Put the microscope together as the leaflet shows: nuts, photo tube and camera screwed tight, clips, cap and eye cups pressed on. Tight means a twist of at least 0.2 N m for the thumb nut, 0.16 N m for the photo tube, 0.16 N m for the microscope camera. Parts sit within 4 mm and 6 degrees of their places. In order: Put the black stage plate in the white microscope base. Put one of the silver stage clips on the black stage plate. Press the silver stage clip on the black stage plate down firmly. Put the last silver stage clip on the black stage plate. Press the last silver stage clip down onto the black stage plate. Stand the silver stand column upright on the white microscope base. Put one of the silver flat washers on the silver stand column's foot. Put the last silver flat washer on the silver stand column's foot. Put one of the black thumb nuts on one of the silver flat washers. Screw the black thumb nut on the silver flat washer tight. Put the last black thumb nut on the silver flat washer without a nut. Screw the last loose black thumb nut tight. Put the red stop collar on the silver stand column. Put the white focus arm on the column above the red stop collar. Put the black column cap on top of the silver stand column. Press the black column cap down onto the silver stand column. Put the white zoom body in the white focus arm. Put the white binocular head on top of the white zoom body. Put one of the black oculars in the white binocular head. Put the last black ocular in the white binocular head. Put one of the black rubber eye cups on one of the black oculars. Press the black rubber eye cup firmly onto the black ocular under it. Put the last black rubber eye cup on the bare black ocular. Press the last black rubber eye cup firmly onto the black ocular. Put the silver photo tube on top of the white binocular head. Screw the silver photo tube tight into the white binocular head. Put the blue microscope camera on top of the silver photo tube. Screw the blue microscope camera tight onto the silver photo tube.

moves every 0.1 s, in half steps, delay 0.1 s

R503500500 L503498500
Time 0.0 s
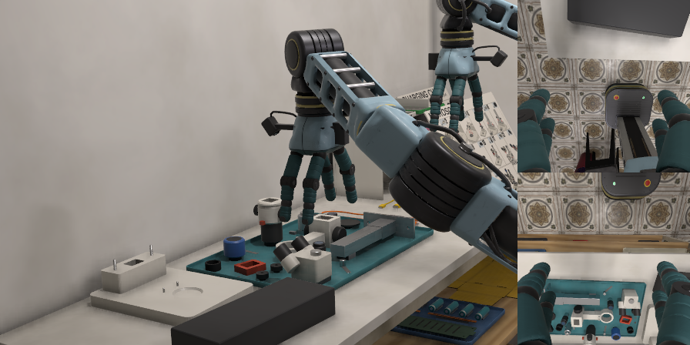C512 R590561637501600500444500417112t519434631i519566631m481566631r481434631e657543630 L520576552500600500557500582112t519566631i519434631m481434631r481566631e552556492

R503496500 L503496500
R503486500e497488500 L501486498e500488503
R501472498e497474500 L501472498e499474502
R501458498e497458500 L501458498e499458502
R501444498e494450498 L504444498e499448504
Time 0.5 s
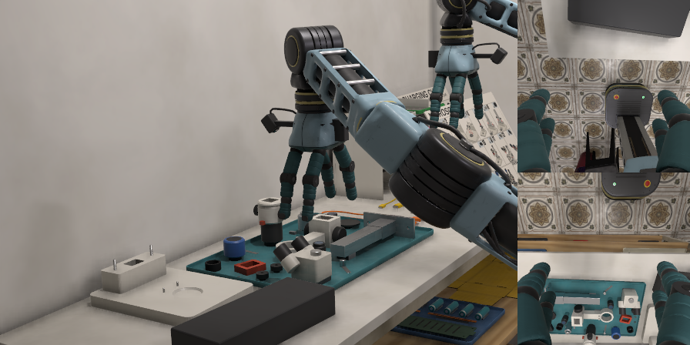C512 R590559637501600500444500417112t519434631i519566631m481566631r481434631e657541630 L520575552500600500557500582112t519566631i519434631m481434631r481566631e552554492

R503432500e490444493 L503432500e503442510
R503434500e494444495 L503434500e501442508
R503438500e494442495 L503436500e503442507
R502442497e497444498 L503442500e500444503
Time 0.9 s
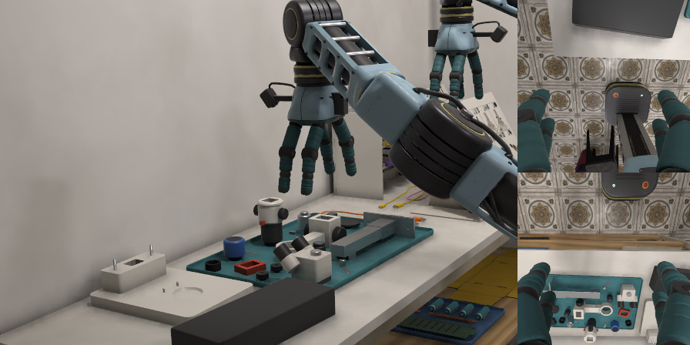C512 R590549637501600500444500417112t519434631i519566631m481566631r481434631e657532629 L520564552501600500557500582112t519566631i519434631m481434631r481566631e552545492

R501442498e497444498 L501442498e500444503
R502444497e497446500 L501444498e499446502
R503444500e497446500 L501444498e499446502
R503446500e498448503 L503446500e499446502
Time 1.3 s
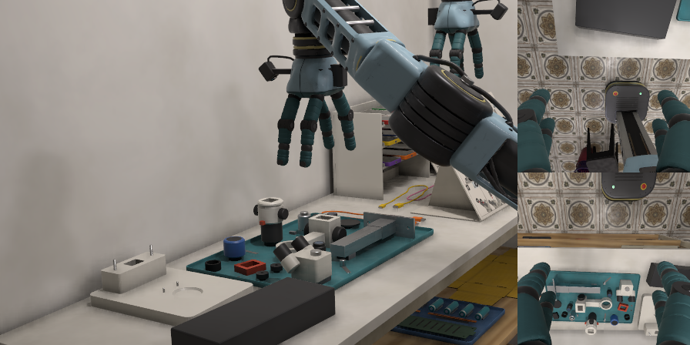C512 R590539637501600500444500417112t519434631i519566631m481566631r481434631e656522629 L520555552500600500557500582112t519566631i519434631m481434631r481566631e552536493

R503444500e497446500 L503444500e500446503
R503444500e497446500 L503444500e500446503
R503446500e497446500 L503446500e499446502
R503446500e496448502 L503446500e499446502
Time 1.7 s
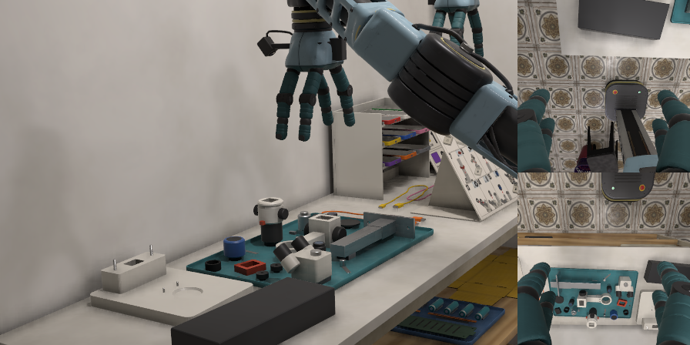C512 R590530637501600500444500417112t519434631i519566631m481566631r481434631e657513629 L520546552500600500557500582112t519566631i519434631m481434631r481566631e552527493

R501448498e498448503 L501448498e499448502
R501454498e501448506 L501454498e497450498
R504466498e504458505 L501466498e495460496
R504480498 L504480498
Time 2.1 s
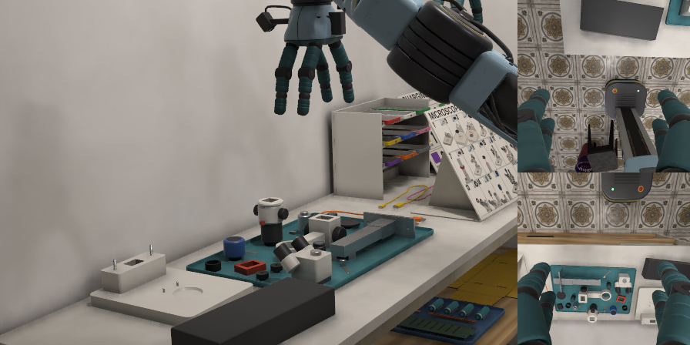C512 R590522637501600500444500417112t519434631i519566631m481566631r481434631e657504629 L520537552500600500557500582112t519566631i519434631m481434631r481566631e552518492

hold
hold
hold
hold
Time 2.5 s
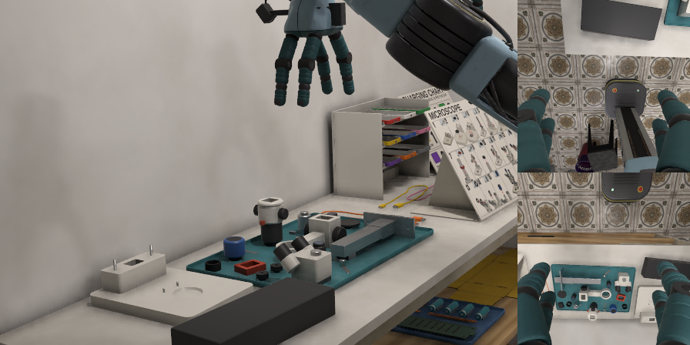C512 R590519637501600500444500417112t519434631i519566631m481566631r481434631e658501630 L520535552500600500557500582112t519566631i519434631m481434631r481566631e552515491

B502500503
B507499511
B514497523
B522496536
B529495548
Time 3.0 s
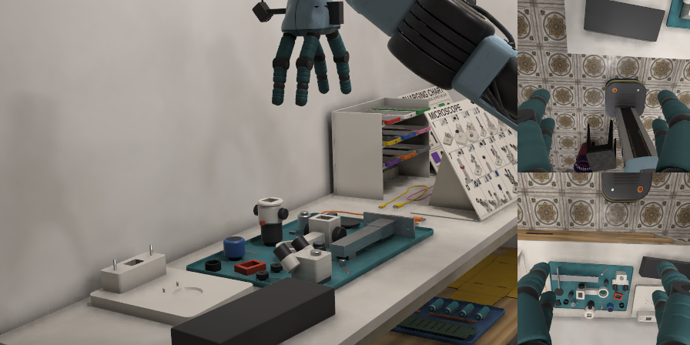C512 R586519636500600500447500415112t519434631i519566631m481566631r481434631e652501632 L518534549500600500554500584112t519566631i519434631m481434631r481566631e551515490

B536494557
B541494565
B544494572
B547494576
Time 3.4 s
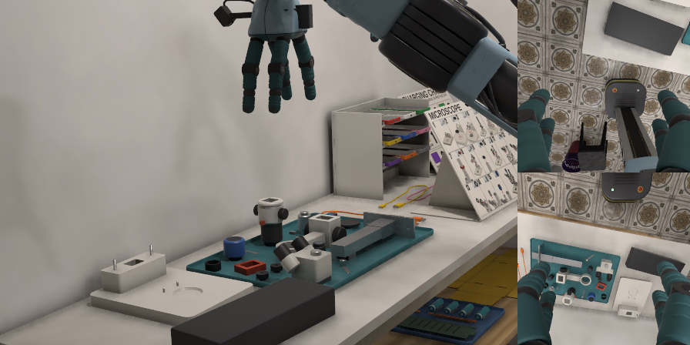C512 R558519634501600500462500408112t519434631i519566631m481566631r481434631e625501639 L505535537500600500540500592112t519566631i519434631m481434631r481566631e548515484

B548493578
B548493578
B547493576
B544494571
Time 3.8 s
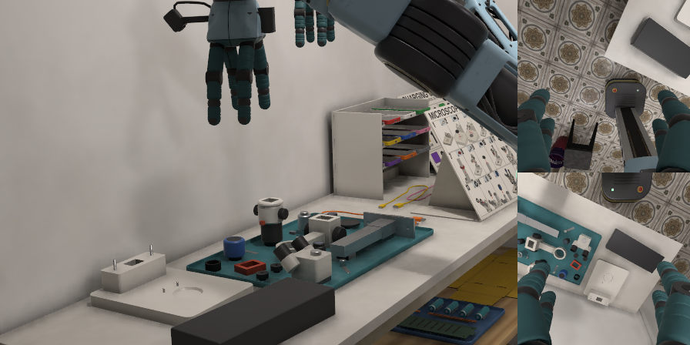C512 R521519622501600500484500401112t519434631i519566631m481566631r481434631e585501643 L492535515500600500518500598112t519566631i519434631m481434631r481566631e546515473

B540494565
R505498498 B535495557
B529495547
B522496536
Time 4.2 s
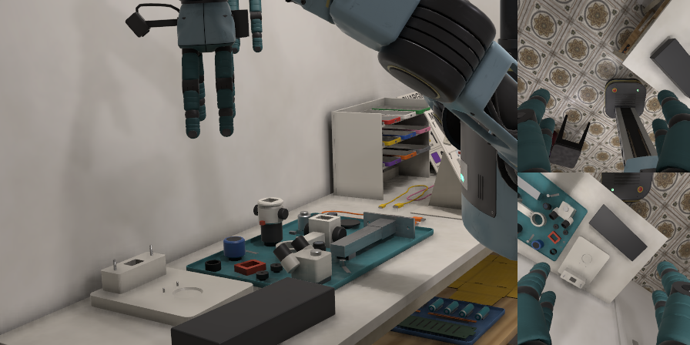C512 R492519605501600500503500400112t519434631i519566631m481566631r481434631e552501638 L485535495500600500498500600112t519566631i519434631m481434631r481566631e547515464

B515497524
B507499511
hold
hold
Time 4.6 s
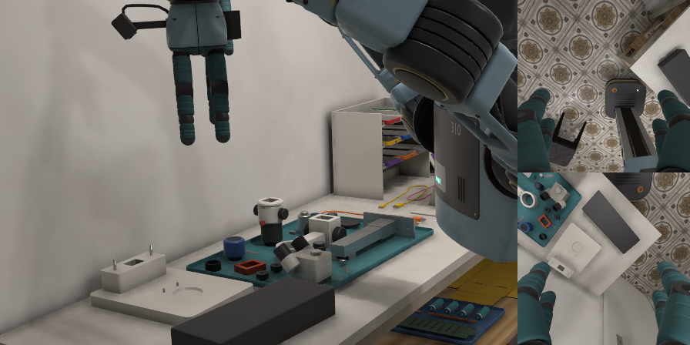C512 R482519597501600500511500401112t519434631i519566631m481566631r481434631e539501635 L483535486500600500490500600112t519566631i519434631m481434631r481566631e547515461

hold
hold
hold
L500500500
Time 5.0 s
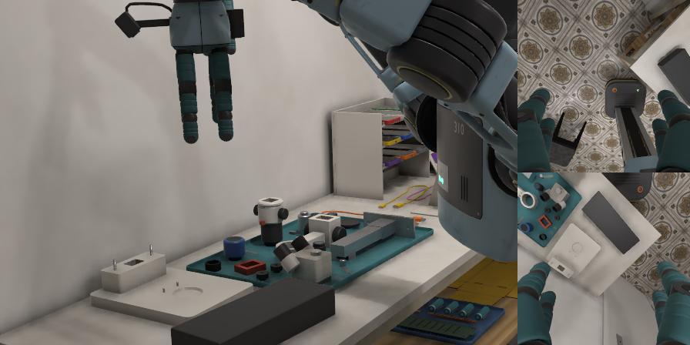C512 R483519597501600500511500401112t519434631i519566631m481566631r481434631e539501635 L484535487500600500490500600112t519566631i519434631m481434631r481566631e547515461

hold
hold
E495504
E473518
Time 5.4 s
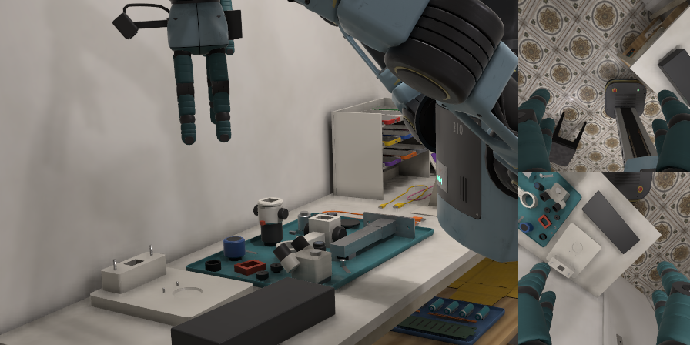C512 R483519597501600500511500401112t519434631i519566631m481566631r481434631e539501635 L484535487500600500490500600112t519566631i519434631m481434631r481566631e547515461

E442539
E410560
E393572
E395571
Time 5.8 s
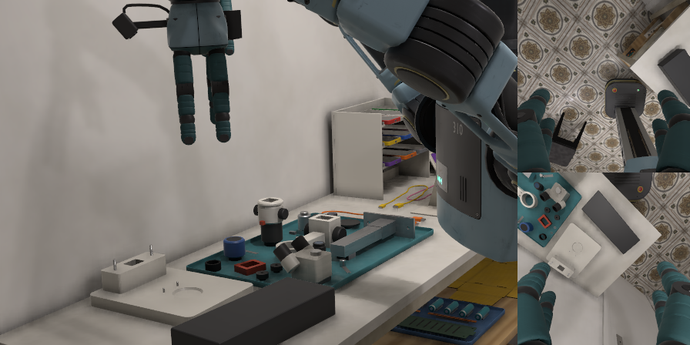C512 R483519597501600500511500401112t519434631i519566631m481566631r481434631e539501635 L483535487500600500490500600112t519566631i519434631m481434631r481566631e547515461

R503500501 E418555
hold
hold
hold
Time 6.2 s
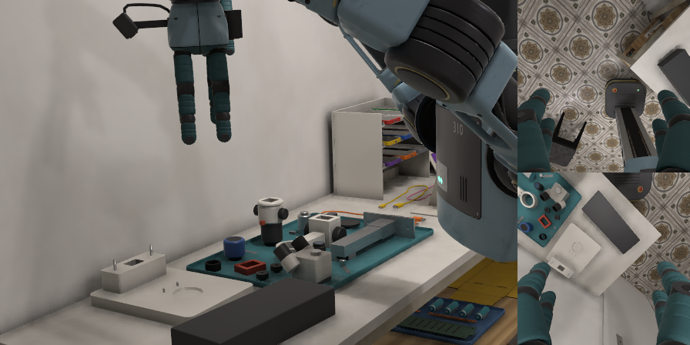C512 R483519597501600500511500401112t519434631i519566631m481566631r481434631e539501635 L484535487500600500490500600112t519566631i519434631m481434631r481566631e547515461

hold
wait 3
R501500501
R496512496492496501500
R479534487476488500500
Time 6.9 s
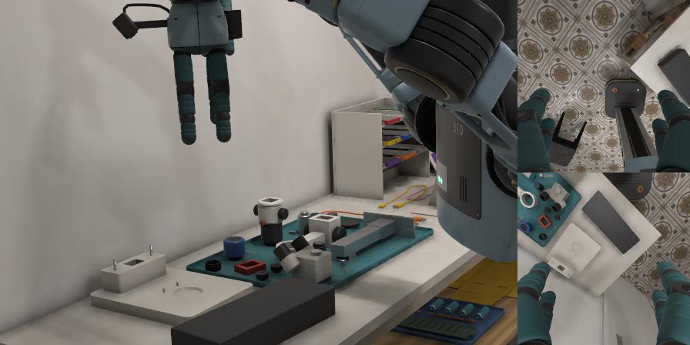C512 R483519597501600500511500401112t519434631i519566631m481566631r481434631e539501635 L483535487500600500490500600112t519566631i519434631m481434631r481566631e547515461

R463560475455478500500
R448584462431472503500e472560571
R442594451410472508500e476582594
R442590448392482514500e484602611
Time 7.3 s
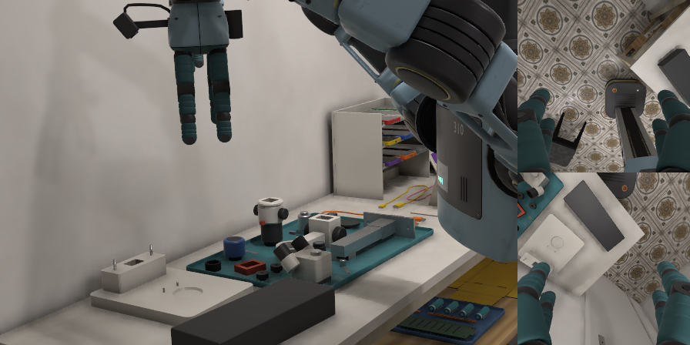C512 R477528592502598480521480404112t519434631i519566631m481566631r481434631e535506641 L484535486500600500490500600112t519566631i519434631m481434631r481566631e547515461

R442572457381496520500e499622622
R441548480377516524500e520632622
R437530511383536527500
R435518546395554525500
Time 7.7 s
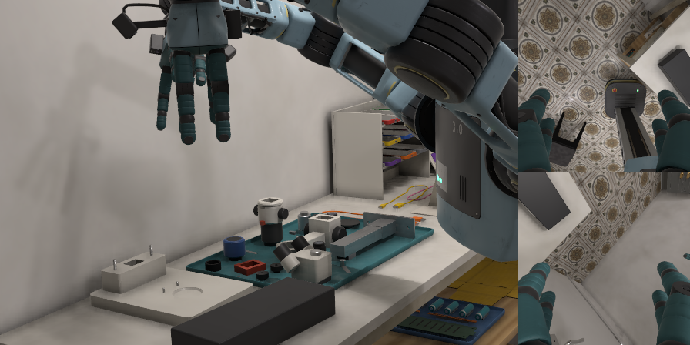C512 R467540583496567426531430436112t519434631i519566631m481566631r481434631e534524660 L483535487500600500490500600112t519566631i519434631m481434631r481566631e547515461

R440516577412564521500
R448518592431566514500
R460520593451560507500
R475518574469546505500
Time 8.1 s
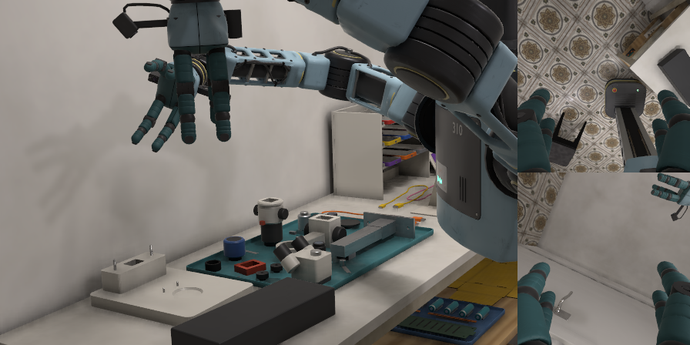C512 R456542593464519409527408470112t519434631i519566631m481566631r481434631e545543675 L484535487500600500490500600112t519566631i519434631m481434631r481566631e547515461

R487512545483528501500
R496506520493514502500
hold
hold
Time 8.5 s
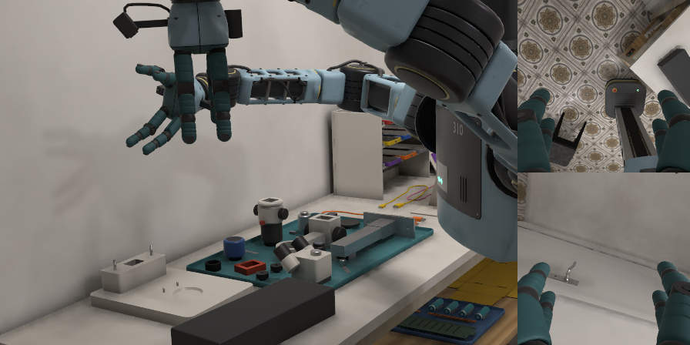C512 R452544603445505417524405478112t519434631i519566631m481566631r481434631e552549679 L484535487500600500490500600112t519566631i519434631m481434631r481566631e547515461

hold
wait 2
R504496498
R505496497
hold
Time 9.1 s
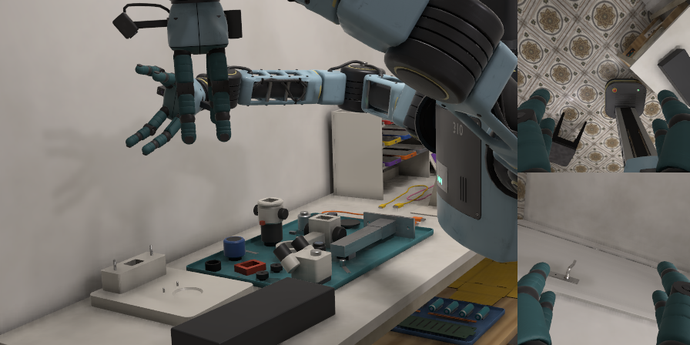C512 R452544603445505417524405478112t519434631i519566631m481566631r481434631e552549679 L483535487500600500490500600112t519566631i519434631m481434631r481566631e547515461

hold
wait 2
R501494499497502500500
R499480499492504503500
R494462500482510505500
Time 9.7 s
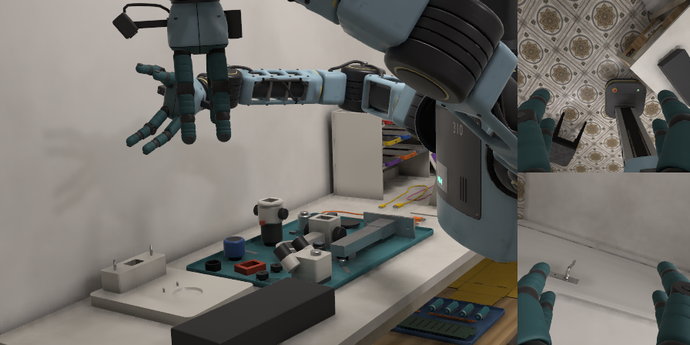C512 R452544603444504417524405479112t519434631i519566631m481566631r481434631e553549679 L483535487500600500490500600112t519566631i519434631m481434631r481566631e547515461

R488446505473516506500
R480432514465524506500
R475428526460534502500
R470434540459542495500
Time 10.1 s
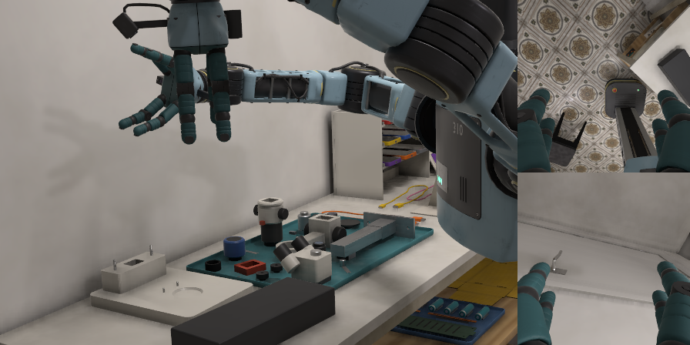C512 R449534604436490423525404491112t519434631i519566631m481566631r481434631e553550679 L483535487500600500490500600112t519566631i519434631m481434631r481566631e547515461

R471452551459546483500
R474480557464548468500e507520504 Le496500502
R483514552472544454500e507516507
R500560540483538434500e510518504 Le496500502
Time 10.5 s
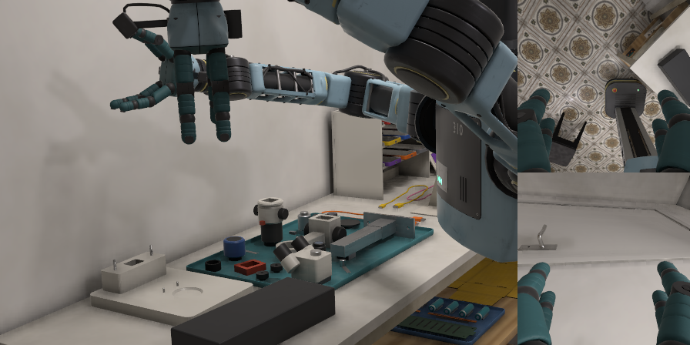C512 R443527613418483446515401508112t519434631i519566631m481566631r481434631e553552680 L483535487500600500490500600112t519566631i519434631m481434631r481566631e547515461

R527610521495526412500e513516506
R558662504503516391500e510518504 Le496504504
R593698497507510375500e509518502 Le495504503
R621712505508512368500e504516498
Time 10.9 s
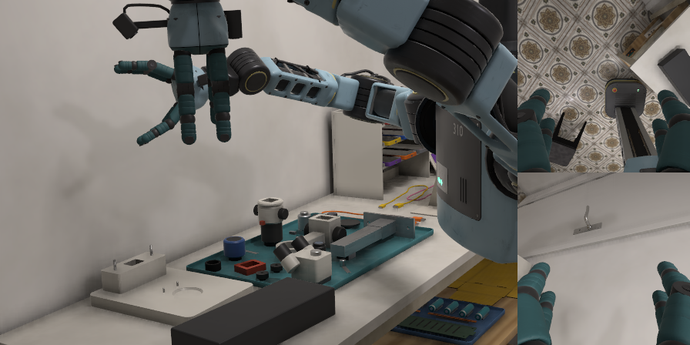C512 R447548618412525460467407514112t519434631i519566631m481566631r481434631e556555681 L484535487500600500490500600112t519566631i519434631m481434631r481566631e547515461

R640704523512520369500e500518500 Le500496500
R651680540517530376500e496518496
R653650553521536385500e497520497
R647616561527538401500e491520495
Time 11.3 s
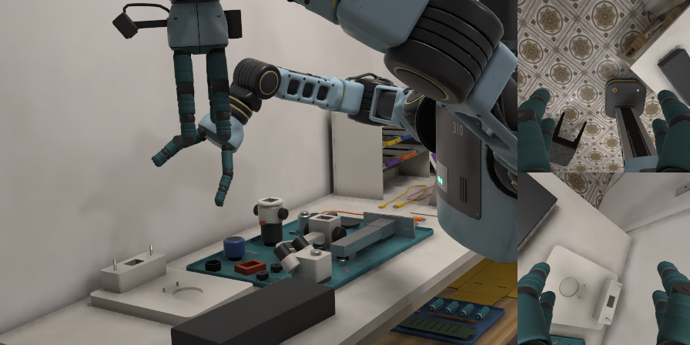C512 R470582622447580472415450518112t519434631i519566631m481566631r481434631e558557681 L483535487500600500490500600112t519566631i519434631m481434631r481566631e547515461

R634584560530536415500e488522495
R614556555530532430500e488522495
R591536546526526446500e488520495
R564520533520518462500e488518495
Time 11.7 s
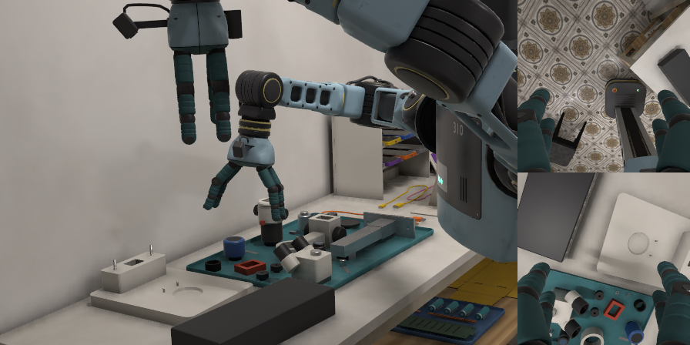C512 R492597632487599492405490531112t519434631i519566631m481566631r481434631e559558682 L483535487500600500490500600112t519566631i519434631m481434631r481566631e547515461

R539510519e491516495
R519504509506506490500
hold
hold
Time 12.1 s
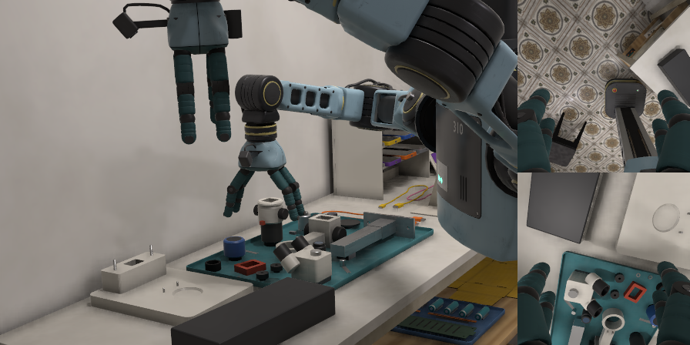C512 R499599635500600499407500536112t519434631i519566631m481566631r481434631e559560681 L483535487500600500490500600112t519566631i519434631m481434631r481566631e547514461

hold
hold
hold
R511494521t500511500i500489500m500489500r500511500
R524490545500502500500t500512500i500488500m500488500r500512500
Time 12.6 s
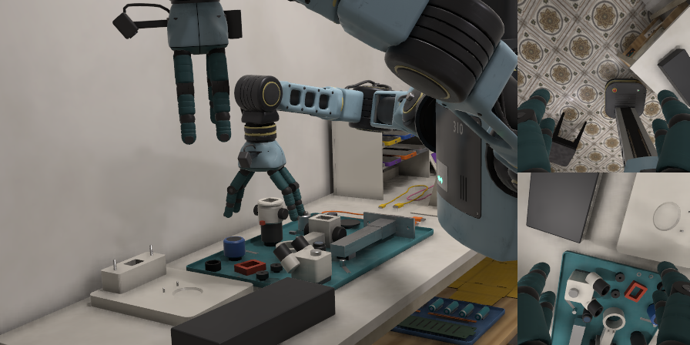C512 R499599635500600499407500537112t519434631i519566631m481566631r481434631e558560681 L483535487500600500490500600112t519566631i519434631m481434631r481566631e547514461

R537492578500504500500t500511500i500489500m500489500r500511500e593366510
R550496603500508500500t500511499i500490499m500490499r500510499e610350493
R557498625500514500500t500511500i500489500m500489500r500511500e618366479
R562500638500518500500t500511500i500489500m500489500r500511500
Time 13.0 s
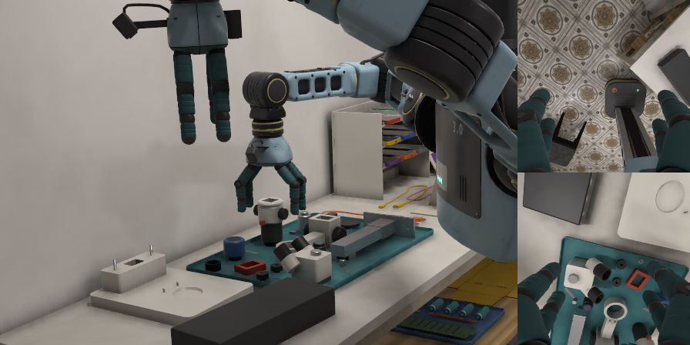C512 R504599646500600499408501538088t519448631i519553631m481553631r481447631e571542683 L484535487500600500490500600112t519566631i519434631m481434631r481566631e547515461

R564504642501520501500t500510500i500488500m500488500r500512500
R565508643501520501500t500505500i500496500m500496500r500504500
R567510642501522501500t500504500i500496500m500496500r500504500
R567512642501524499500i500497500m500497500r500503500
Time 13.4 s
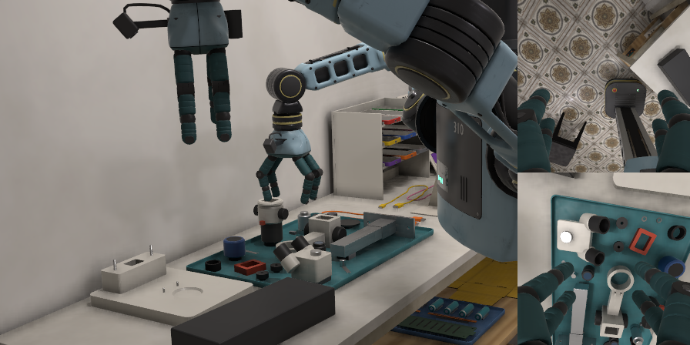C512 R514599669500600499412500548064t519461631i519541631m481541631r481459631e589527677 L484535487500600500490500600112t519566631i519434631m481434631r481566631e547515461

R568512643501524499500t500509499i500486499m500486499r500514499
R568512643501524499500t500503500i500496500m500496500r500504500
R570514645503524500500t500499500i500500499m500500499r500499500
R571518643504524498500i500504500m500504500r500496500
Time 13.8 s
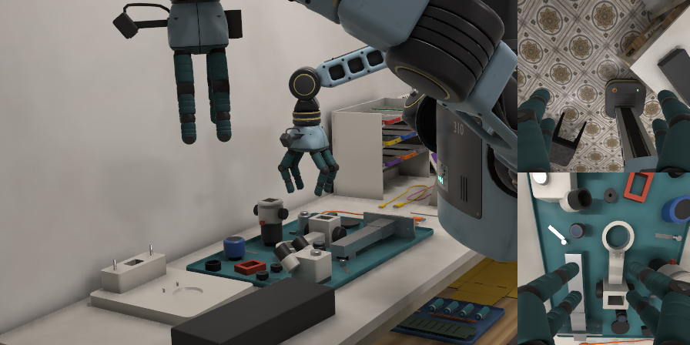C512 R525602693499600498419500559050t519467631i519533631m481533631r481467631e597525674 L484535487500600500490500600112t519566631i519434631m481434631r481566631e547515461

R571522640504524498500
R568528638503522497500
R565534635503520497500
R562540629503518497500
